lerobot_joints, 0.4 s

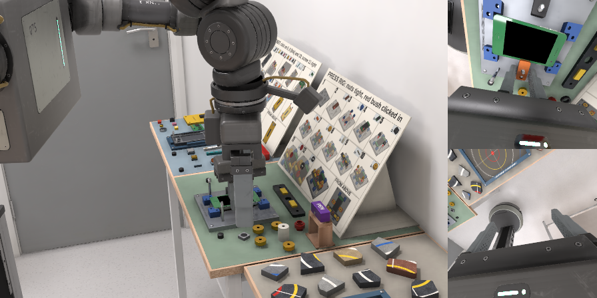R joints -38 141 31 110 -58 29 148, 488 -385 343, 0 0 -100, 0 -100 0, 110. L joints 84 19 -116 98 -63 -10 94, 475 155 42, 0 0 -100, 96 27 0, 26. Torso joints 824. Base. Camera 495 -1078 699, -4 92 -39, 100 2 -5
{"right_j1.pos": -38.1, "right_j2.pos": 140.9, "right_j3.pos": 31.0, "right_j4.pos": 109.5, "right_j5.pos": -58.2, "right_j6.pos": 28.9, "right_j7.pos": 148.2, "right_grip.pos": 100, "left_j1.pos": 83.6, "left_j2.pos": 19.1, "left_j3.pos": -115.8, "left_j4.pos": 98.3, "left_j5.pos": -63.2, "left_j6.pos": -9.9, "left_j7.pos": 94.1, "left_grip.pos": 23, "t1.pos": 823.8, "forward.pos": 0.0, "left.pos": 0.0, "turn_left.pos": 0.0}

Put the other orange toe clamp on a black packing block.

{"right_j1.pos": -38.1, "right_j2.pos": 141.0, "right_j3.pos": 31.1, "right_j4.pos": 109.6, "right_j5.pos": -58.2, "right_j6.pos": 28.9, "right_j7.pos": 148.4, "right_grip.pos": 100, "left_j1.pos": 85.9, "left_j2.pos": 25.3, "left_j3.pos": -114.5, "left_j4.pos": 102.5, "left_j5.pos": -65.0, "left_j6.pos": -9.2, "left_j7.pos": 97.8, "left_grip.pos": 45, "t1.pos": 823.8, "forward.pos": 0.0, "left.pos": 0.0, "turn_left.pos": 0.0}
